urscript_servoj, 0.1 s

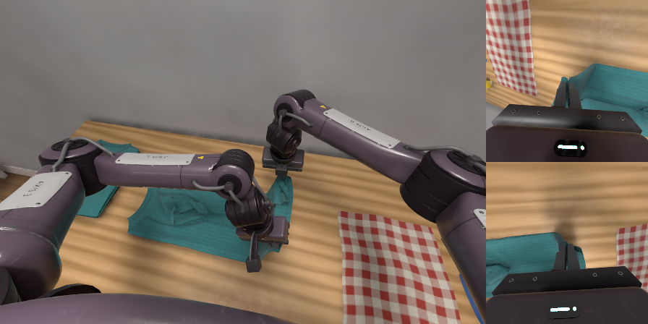R joints 74 7 -85 64 -84 -28 145, 562 -26 1010, 19 -9 -98, -1 -100 9, 3. L joints 62 31 -85 117 -71 -26 167, 338 -24 1009, 5 -33 -94, 0 94 -33, 4. Torso joints 891. Base. Head 12 52. Camera 131 12 1595, 61 13 -79, 20 -98 0
servoj([1.2957, 0.1306, -1.4754, 1.1256, -1.4664, -0.4913, 2.5288]) # right
rq_move(248) # right
servoj([1.0768, 0.5340, -1.4809, 2.0478, -1.2347, -0.4576, 2.9094]) # left
rq_move(245) # left
set_torso([0.891])
set_base([0.000, 0.000, 0.0000])
set_head([0.2014, 0.8997])

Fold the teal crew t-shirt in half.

servoj([1.2959, 0.1322, -1.4756, 1.1269, -1.4665, -0.4916, 2.5289]) # right
rq_move(242) # right
servoj([1.0764, 0.5324, -1.4807, 2.0471, -1.2340, -0.4576, 2.9091]) # left
rq_move(242) # left
set_base([0.000, 0.041, -0.0001])
